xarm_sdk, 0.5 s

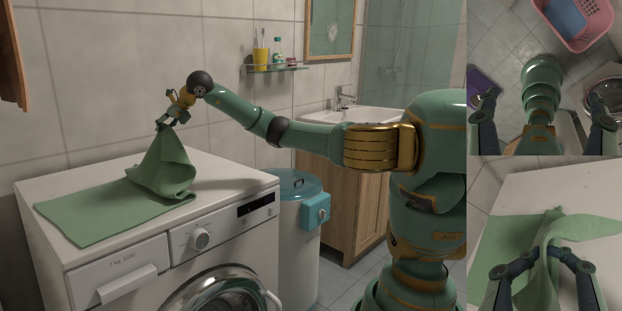R -124 -655 1015, -22 -69 -69, -84 49 -23, 2, tips 0 -7 94, 0 6 95. L 358 -3 957, 0 0 -100, 0 -100 0, 83, tips 0 50 96, 0 -49 97. Camera 711 -394 1204, -95 -8 -30, -7 100 -3
right.set_servo_cartesian([-123.8, -655.0, 1015.0, -161.6, -43.7, -133.4])
right.set_gripper_position(20)
right.move_thumb(0.0, -6.6, 94.5)
right.move_index(0.0, 6.2, 94.7)
left.set_servo_cartesian([357.6, -3.3, 956.7, -179.9, 0.1, 0.0])
left.set_gripper_position(850)
left.move_thumb(0.0, 49.7, 96.4)
left.move_index(0.0, -49.3, 96.7)

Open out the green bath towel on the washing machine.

right.set_servo_cartesian([-165.1, -622.3, 1001.7, -151.9, -41.8, -141.0])
right.set_gripper_position(0)
right.move_thumb(0.0, 16.4, 77.4)
right.move_index(0.0, -25.1, 67.1)
left.set_servo_cartesian([357.8, -3.3, 956.4, -179.9, 0.1, 0.0])
